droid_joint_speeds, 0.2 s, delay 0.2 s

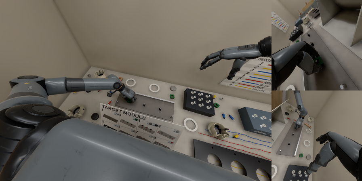R joints 31 61 -2 114 97 -93 -26, 520 -250 383, 0 0 -100, 34 94 0, 96, tips 17 -13 122, 29 106 123, 6 107 125, -18 107 121. L joints 28 68 -61 116 88 -42 -52, 413 166 40, 0 0 -100, -2 100 0, 29, tips 16 -24 123, 26 -69 124, 6 -69 124, -13 -42 56. Torso joints 751. Base. Head 17 57. Camera 117 20 692, 52 16 -84, 29 -96 0

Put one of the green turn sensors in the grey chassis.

[0.00, 0.00, 0.00, 0.00, 0.00, 0.00, 0.00, 0.00, 0.000, 0.000, 0.000, 0.000, 0.000, 0.000, 0.000, 0.000, 0.000, 0.000, 0.000, 0.000, 0.00, -0.02, -0.01, -0.03, -0.01, 0.00, -0.01, 0.86, 0.000, 0.000, 0.000, 0.000, 0.000, 0.000, 0.000, 0.000, 0.000, 0.000, 0.000, 0.000, 0.000, 0.000, 0.000, 0.00, 0.00, 0.00]
